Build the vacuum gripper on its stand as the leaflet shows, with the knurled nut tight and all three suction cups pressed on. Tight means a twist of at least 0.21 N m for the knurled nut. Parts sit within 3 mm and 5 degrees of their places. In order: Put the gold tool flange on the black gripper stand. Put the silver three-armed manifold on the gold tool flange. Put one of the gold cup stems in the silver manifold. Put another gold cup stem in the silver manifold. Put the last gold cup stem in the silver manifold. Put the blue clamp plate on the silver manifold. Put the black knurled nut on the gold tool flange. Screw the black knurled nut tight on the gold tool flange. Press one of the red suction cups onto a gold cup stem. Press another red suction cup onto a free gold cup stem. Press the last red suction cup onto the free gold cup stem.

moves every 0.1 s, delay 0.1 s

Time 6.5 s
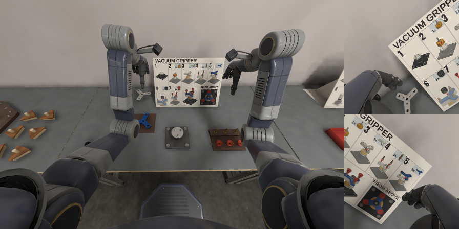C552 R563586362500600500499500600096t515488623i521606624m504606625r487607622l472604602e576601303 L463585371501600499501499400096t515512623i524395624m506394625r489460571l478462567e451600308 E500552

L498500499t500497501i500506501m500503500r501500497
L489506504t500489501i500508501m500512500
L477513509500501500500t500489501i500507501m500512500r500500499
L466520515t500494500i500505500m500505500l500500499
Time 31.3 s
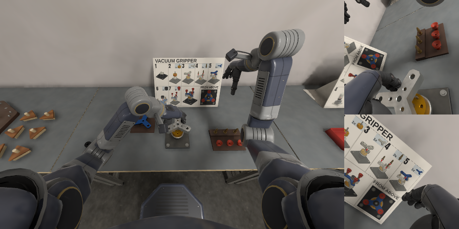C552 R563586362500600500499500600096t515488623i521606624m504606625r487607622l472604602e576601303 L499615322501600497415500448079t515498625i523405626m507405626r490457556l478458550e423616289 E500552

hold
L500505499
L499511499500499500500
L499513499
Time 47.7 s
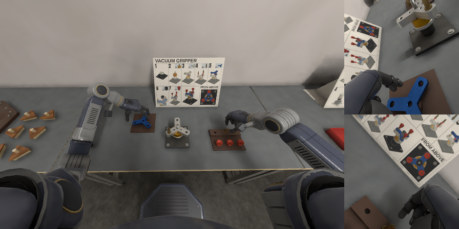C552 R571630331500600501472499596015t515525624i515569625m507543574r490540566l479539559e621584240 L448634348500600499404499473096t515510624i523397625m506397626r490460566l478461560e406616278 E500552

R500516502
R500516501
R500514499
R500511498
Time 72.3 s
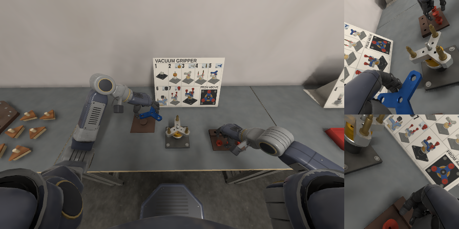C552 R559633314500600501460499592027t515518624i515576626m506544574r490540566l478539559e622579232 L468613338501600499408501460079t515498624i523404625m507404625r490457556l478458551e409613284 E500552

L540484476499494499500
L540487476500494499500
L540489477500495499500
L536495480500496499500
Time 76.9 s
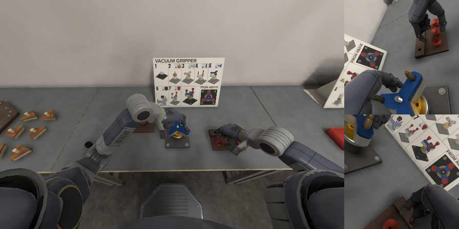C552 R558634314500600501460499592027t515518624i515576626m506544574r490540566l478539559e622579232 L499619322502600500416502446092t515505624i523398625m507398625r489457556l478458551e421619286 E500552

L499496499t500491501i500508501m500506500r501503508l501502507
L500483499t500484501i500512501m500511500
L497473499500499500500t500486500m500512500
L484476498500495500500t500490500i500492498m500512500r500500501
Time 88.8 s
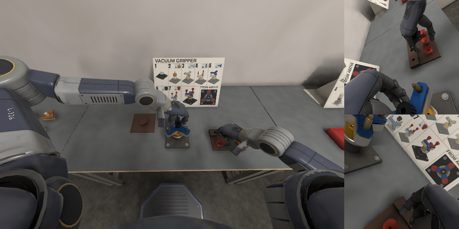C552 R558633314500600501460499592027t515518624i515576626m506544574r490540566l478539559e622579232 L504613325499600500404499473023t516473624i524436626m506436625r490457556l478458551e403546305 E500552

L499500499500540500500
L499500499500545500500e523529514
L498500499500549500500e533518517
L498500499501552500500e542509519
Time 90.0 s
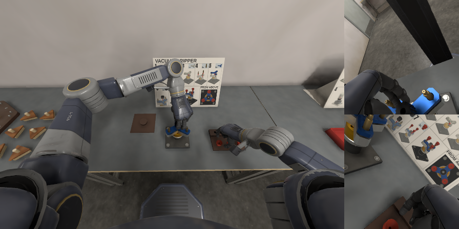C552 R558634314500600501460499592027t515518624i515576626m506544574r490540566l478539559e622579232 L503613325499600500464500593023t515474624i524437626m506436625r490457556l478458551e430565318 E500552

Lt500488497i498507498m500505498
L499499499500499500500t500499500i500501500m500501500
L499498500t500501500i500499500m500499500
L499496500500499500500t500502500i500497500m500497500
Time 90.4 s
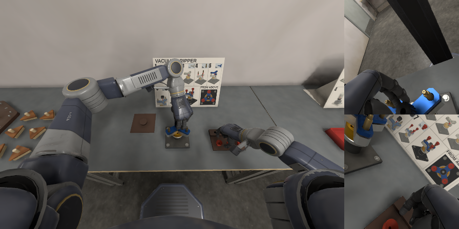C552 R558634314500600501460499592027t515518624i515576626m506544574r490540566l478539559e622579232 L503613325499600500463500593025t515475625i524436626m506435625r490457556l478458551e430565318 E500552

L499496499500490500500t500503500i500497500m500496500
L498498499500471500500t500505500i500492500m500494500r500501502l500501501e471500493
L498499499501457500500t500503500i499493499m500496500r500503503l500501504e459500488
L498499499501452500500t500501500i499496499r500504505l500501503e456498484
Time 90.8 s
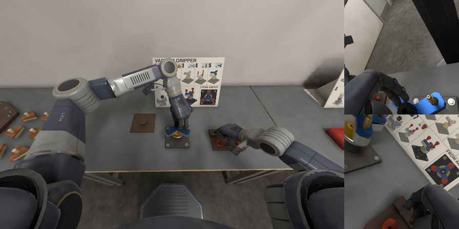C552 R558633314500600501460499592027t515518624i515576626m506544574r490540566l478539559e621578232 L503612325498600500438499579034t515479625i524430626m506430625r490457557l478459551e424564316 E500552

L499499498500451499500t500499500r500501506l501501505e458493482
L499500498500451499500i500501500r500500505l500500503e464486482
L499500499500454499500r500500503l500500503e472477484
L499499499500459499500r500500502l500500502e484469488
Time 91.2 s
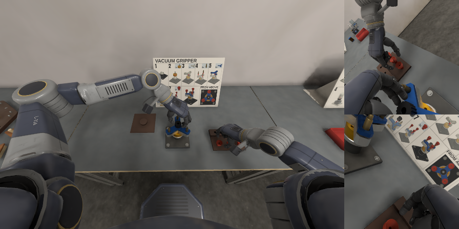C552 R559633314500600501460499592027t515518624i515576626m506544574r490540566l478539559e622578232 L503612325499600499401499517036t515479625i523428625m506429625r490460563l478460556e407560309 E500552

L500499499500463499500r500500502e495456491
L500500499500466499500e505451493
L500500498500469500500l501500501e511459495
L500500498500470500500r500500501e511481500
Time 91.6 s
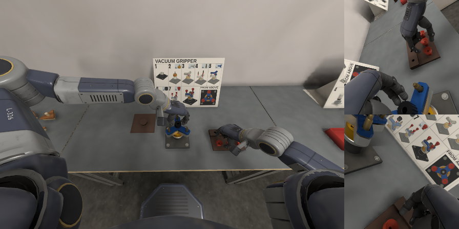C552 R558634314500600501460499592027t515518624i515576626m506544574r490540566l478539559e622579232 L503613326500600499407499463035t515478625i524428625m506429625r490460565l478460558e404543305 E500552

L500499498500468500500e512493505
L499499499500465500500l500501501e517495509
L500499500501464499500e524496511
L500499500501460499500e533497515
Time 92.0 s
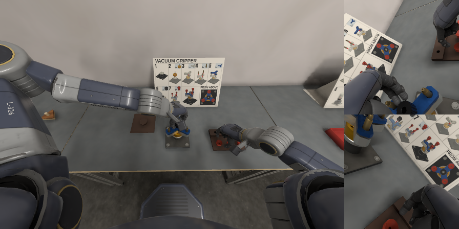C552 R558634314500600501460499592027t515518624i515576626m506544574r490540566l478539559e622579232 L504613325500600499436499423035t515478625i524428625m506429625r490460566l479461559e410536306 E500552

L500499499500455500500e544498517
L500500499500452500500e551500516
L499500499500451500500e552503513
L499499499499451501500e550506510
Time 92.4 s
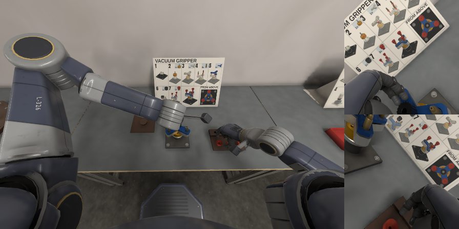C552 R558634314500600501460499592027t515518624i515576626m506544574r490540566l478539559e622579232 L504612326502600500498500400035t515478625i524428625m506429625r490460566l479461560e427536313 E500552

L499500498499452501500e546509507
L499501498500468501500
L499500498500487501500
hold
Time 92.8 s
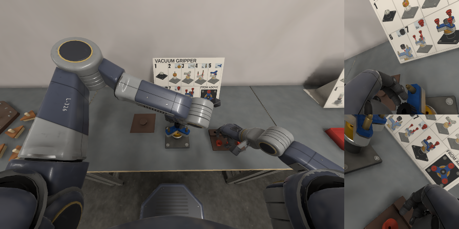C552 R558634314500600501460499592027t515518624i515576626m506544574r490540566l478539559e621579232 L504612326501600501551500414035t515478625i524428625m506429625r490460566l479461560e444538316 E500552

hold
hold
hold
L499500499500501500500t500494500i500505500m500505500
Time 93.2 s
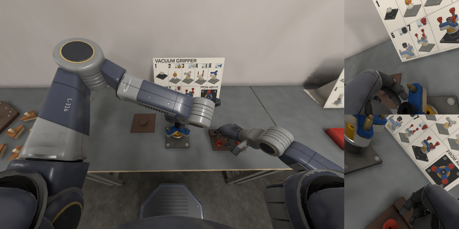C552 R558634314500600501460499592027t515518624i515576626m506544574r490540566l478539559e622579232 L504612326501600501552500415035t515478625i524428625m506429625r490460566l479461560e445539316 E500552

L499501499
L499501499500502500500i500505500m500505500
L499501499i500501500m500501500
L498501499500502500500t501487496i499506498m500505498r500500498l500500498
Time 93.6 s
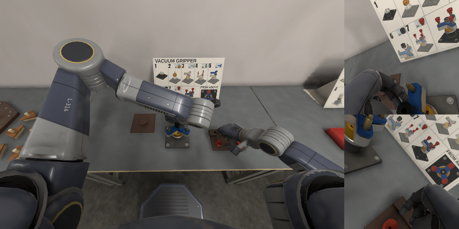C552 R558634314500600501460499592027t515518624i515576626m506544574r490540566l478539559e622579232 L504613326500600500550500414027t515475625i524432626m506433625r490460566l479461560e445539316 E500552

Lt502475492i499511497m500510496r500500497l501500497
L499500499500502500500t503472490i498513496m500512495
L499500499500505500500t503472490i498513496m500512495r500500497l501499497
L499500500500521499500t503472490i498515496m499514495r500500497
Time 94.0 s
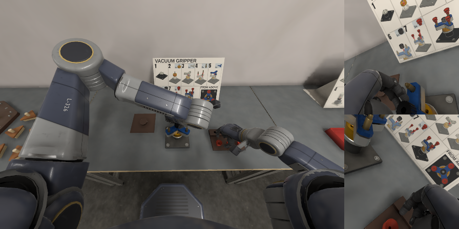C552 R558634314500600501460499592027t515518624i515576626m506544574r490540566l478539559e621579232 L504613326500600500547500412023t515472624i524433625m506434625r490460563l479461557e444539316 E500552

L499500500500538499500m499513495l501500498e465491495
L499500499500546500500t502474490i498514496r500500497l500500498e456490491
L499500499500548500500t502475491i498512496m500510496l500500498e451495489
L500500499500548500500t501479493i498510497m501509497r500499497l500500498e449500486
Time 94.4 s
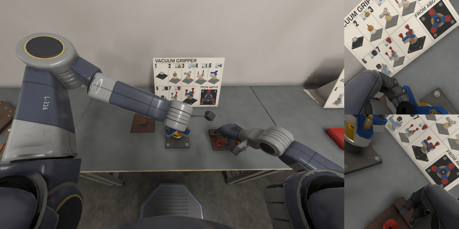C552 R558633314500600501460499592027t515518624i515576626m506544574r490540566l478539559e622578232 L504613326500600500493500400022t516472624i524434625m505435624r490460560l479460554e432536314 E500552

L499500499500547499500t500481494i499510497m501508497l500499498e452502484
L499500499500542499500t500482495i499509498m501507498r500499498e461503484
L499501498500536500500i499509498e474499487
L500500498499533500500t500483495i499508498r499499499l500499499e481503490
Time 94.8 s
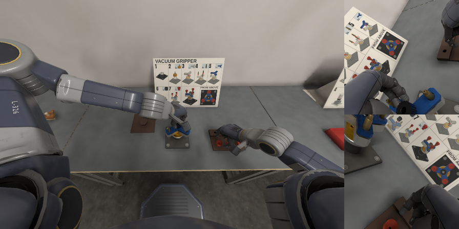C552 R559634314500600501460499592027t515518624i515576626m506544574r490540566l478539559e622579232 L504613325500600500433500426023t516472624i524434625m506434625r490459557l479459552e413536308 E500552

L500500499499532499500t500484495
L500500499499531499500t500485496
L500500499500531499500t500485496m500507498r500499499e487539503
L500500499500534500500e492546506
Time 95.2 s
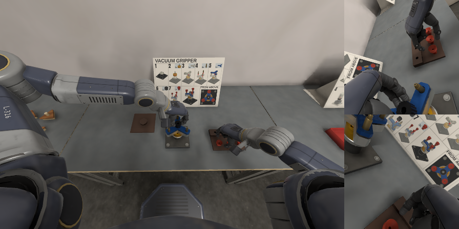C552 R559633314500600501460499592027t515518624i515576626m506544574r490540566l478539559e622578232 L504613326499600499406499465024t515472624i524434625m506434625r490459557l478459551e405540305 E500552

L500500499500536500500r500498499e501542508
L500501498500539500500m500507497e512536511
L500500498500544500500e521529514
L499500498500547500500e532521517
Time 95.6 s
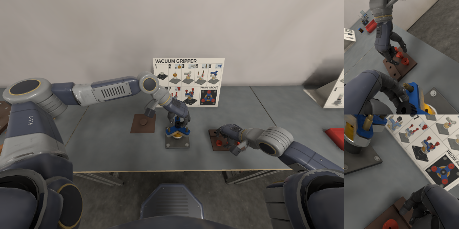C552 R558634314500600501460499592027t515518624i515576626m506544574r490540566l478539559e622579232 L504614325499600499402500521024t515473624i524434625m506434625r490457556l478458551e405559308 E500552

L499500498500548500500e539513518
L500500498501548500500e543505517
L499500498501548500500t501483495e546500515
L499500498500539501500e540497511
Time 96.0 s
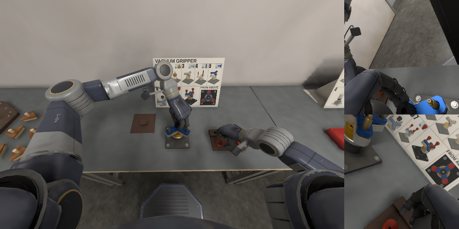C552 R558634314500600501460499592027t515518624i515576626m506544574r490540566l478539559e622579232 L503613325500600500441500580024t515473624i524434625m506435625r490457556l478458551e420565315 E500552

L499500498500520501500
hold
Lt502481495
hold
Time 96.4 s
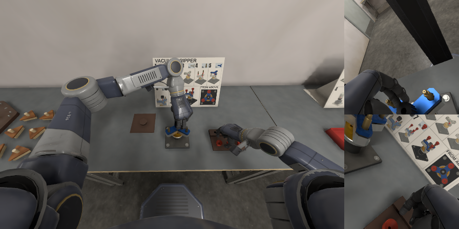C552 R558633314500600501460499592027t515518624i515576626m506544574r490540566l478539559e621578232 L503613325500600499464501593024t515473624i524435625m506435625r490457556l478458551e430564318 E500552

Lt501489498i499504499m500504499
L499499499t500499500i500501500m500501500
L499499499501499500500t500501500i500499500m500499500
L499498499501498500500t500502500i500497500m500497500
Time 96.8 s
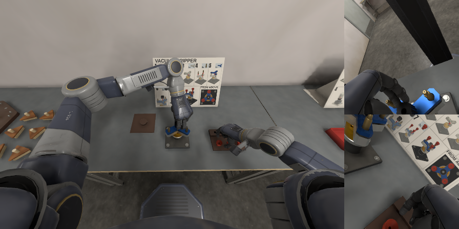C552 R558633314500600501460499592027t515518624i515576626m506544574r490540566l478539559e622578232 L503613325499600499464500593026t515475625i524434625m506435625r490457556l478458551e430564318 E500552

L499498500501489500500t500503500i500496500m500496500
L499499500501470500500i500496500m500496500e472501493
L498500499500457500500i500497500e459500488
L497499499500452500500r500501502l500501501e458497485
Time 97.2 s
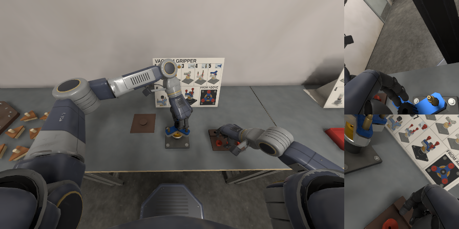C552 R558634314500600501460499592027t515518624i515576626m506544574r490540566l478539559e621579232 L503613325499600500438500578033t515478625i524430625m506430625r490457556l478458551e424564316 E500552

L498499499501451500500i500499500m500499500r500502503l500501503e460492483
L500499499501451500500i500499500m500499500r500502507e465483483
L500500499500453499500r500500505l501501506e473474484
L500499499500457499500m500499500r500501503l500500503e483465487
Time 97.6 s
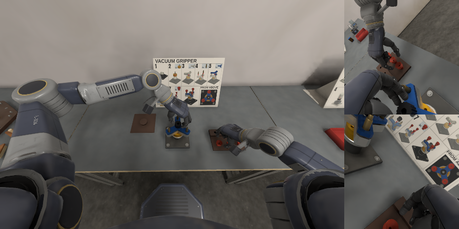C552 R558634314500600501460499592027t515518624i515576626m506544574r490540566l478539559e622579232 L504613325499600499401499517035t515478625i524429625m506429625r490459561l478460554e407561309 E500552

L499500499501461499500r500500502l500500503e496452489
L499499499501465499500r500500502l500500502e507447492
L499500498500469499500r500500502e510466496
L500500498499471500500r500500502e508494503
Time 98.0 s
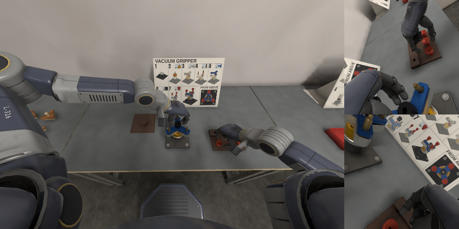C552 R558634314500600501460499592027t515518624i515576626m506544574r490540566l478539559e622579232 L504613325500600500410500456035t515478625i524428625m506428625r490459564l478460558e406538304 E500552

L500501499499467500500e507518510
L499500500500461500500r500501501l501501501e515519514
L499499500501457500500r500501501e528508517
L500498500501454500500e541499519
